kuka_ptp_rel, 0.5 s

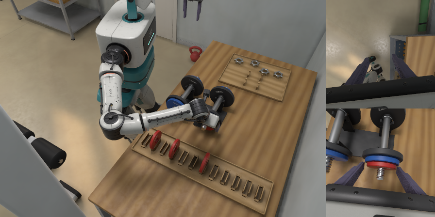R joints 81 71 -78 100 108 -74 -47, 474 -286 84, 13 45 -88, 96 -29 0, 104. L joints 104 103 -80 119 -81 112 -82, 269 481 158, 0 0 -100, 98 -17 0, 75. Torso joints 335. Base. Camera 470 -989 988, -17 63 -76, 97 25 -1

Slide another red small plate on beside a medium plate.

R: PTP_REL {A1 1.62, A2 1.30, A3 1.64, A4 -0.88, A5 1.56, A6 -3.49, A7 -0.97}
R: GRIP(101.3)
